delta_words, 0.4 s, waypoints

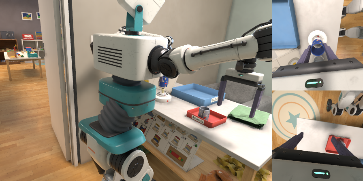R 448 297 711, 0 100 0, -59 0 80, 128. L 211 308 1193, 0 100 0, -72 0 -69, 55. Base. Camera 460, 2 32 95, 100 -5 0

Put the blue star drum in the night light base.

R right 0 L right 1 down 28 ccw 1 close 10 B500500500
